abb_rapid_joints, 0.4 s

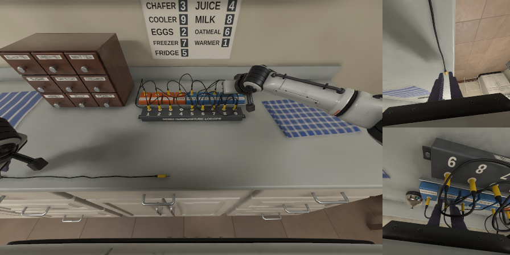R joints 79 36 -87 85 44 -55 57, 702 -178 53, 71 7 -70, -9 100 0, 23. L joints 117 92 -133 126 43 -105 -55, 306 582 50, -1 71 -71, -100 -2 0, 17. Torso joints 400. Base. Head 0 50. Camera 147 0 451, 64 0 -77, 0 -100 0
T_ROB_R: MoveAbsJ [78.9,36.3,-87.3,85.2,44.3,-55.1,57.2], vmax, fine, tool0;
T_ROB_R: g_MoveTo 22.7;
T_ROB_L: MoveAbsJ [116.9,92.2,-132.7,125.9,43.5,-105.1,-55.0], vmax, fine, tool0;
T_ROB_L: g_MoveTo 16.6;
Set_torso [400.1];
Set_base [0.0,0.0,0.0];
Set_head [-0.1,50.0];

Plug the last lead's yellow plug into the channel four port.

T_ROB_R: MoveAbsJ [81.2,40.6,-86.4,94.3,45.5,-60.3,59.2], vmax, fine, tool0;
T_ROB_R: g_MoveTo 16.7;
T_ROB_L: MoveAbsJ [116.7,92.2,-132.9,125.8,43.4,-104.8,-54.8], vmax, fine, tool0;
Set_torso [401.7];
Set_base [-0.1,0.0,0.0];
